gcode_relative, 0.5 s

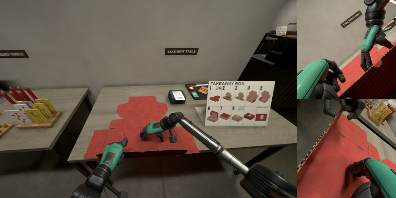R 444 -60 795, 2 3 -100, 19 98 3, 96, tips 15 -12 122, 21 106 124, 4 106 125, -13 107 122, -28 104 102. L 367 84 853, 54 -20 -81, -76 28 -58, 19, tips 16 -23 106, 17 -71 108, 6 -44 74, -10 -40 66, -22 -39 60. Base. Head -5 35. Camera 116 -7 1367, 77 -7 -63, -9 -100 1

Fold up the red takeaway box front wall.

T1 G91 G1 X0.0 Y0.0 Z0.0 A0.0 B0.0 C0.0 S87.9
T1 M100 (middle) -0.6 -0.4 0.9
T2 G91 G1 X-11.8 Y0.9 Z-4.9 A0.0 B0.0 C0.0 S18.9
